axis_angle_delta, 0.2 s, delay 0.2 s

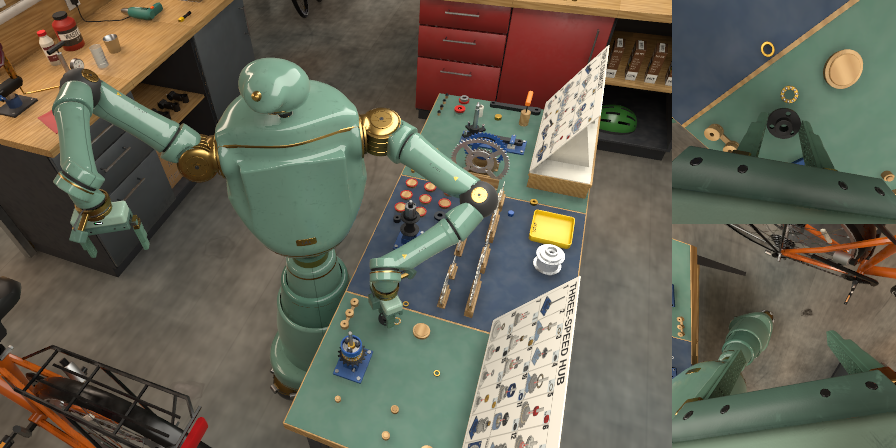R 306 -420 1269, 0 0 -100, 0 -100 0, 110. L 363 190 894, 0 1 -100, 97 24 1, 43. Base. Camera 1147 38 2143, -68 4 -73, 13 99 -8

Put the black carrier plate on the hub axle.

right position: 0.0 0.0 0.0
left position: 0.7 -0.7 2.0; rotation: -0.02 0.15 -0.99 0.5; gripper: 3.5
base: 0.0 0.0 0.0
